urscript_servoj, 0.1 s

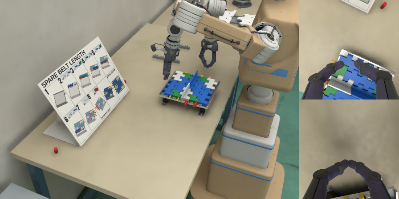R joints 102 -5 -107 106 -69 5 38, 289 -35 923, 0 2 -100, -95 30 0, 0, tips 0 -8 146, 0 4 147. L joints 120 29 -118 112 -72 10 -73, 404 253 1006, 15 8 -99, 46 -89 0, 21, tips 0 19 146, 0 -19 146. Torso joints 531. Base. Camera -48 1414 1830, 33 -72 -61, -91 -41 0
servoj([1.7857, -0.0790, -1.8632, 1.8529, -1.2043, 0.0942, 0.6554]) # right
rq_move(255) # right
set_thumb([0.000, -0.008, 0.146]) # right
set_index([0.000, 0.004, 0.147]) # right
servoj([2.1001, 0.5069, -2.0553, 1.9561, -1.2549, 0.1664, -1.2804]) # left
rq_move(212) # left
set_thumb([0.000, 0.019, 0.146]) # left
set_index([0.000, -0.019, 0.146]) # left
set_torso([0.531])
set_base([0.000, 0.000, 0.0000])

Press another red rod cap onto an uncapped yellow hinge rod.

servoj([1.7859, -0.0810, -1.8632, 1.8513, -1.2049, 0.0952, 0.6556]) # right
set_thumb([0.000, -0.002, 0.143]) # right
set_index([0.000, -0.005, 0.142]) # right
servoj([2.1005, 0.5096, -2.0555, 1.9585, -1.2541, 0.1646, -1.2804]) # left
set_base([0.002, 0.002, -0.0722])
